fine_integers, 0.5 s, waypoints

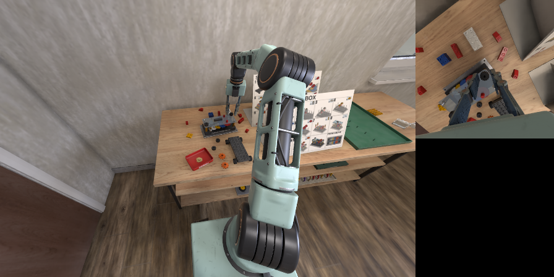R 643 -110 100, 0 -1 -100, -25 -97 0, 33. Base. Head -8 48. Camera -2 124 604, 66 -9 -74, -14 -99 0
64250,-10970,10022,31112,-3969,62,3334,0,0,0,-1385,8364

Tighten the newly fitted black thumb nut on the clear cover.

64228,-10932,10038,31183,-3368,67,1036,4,-3,0,-1357,8341
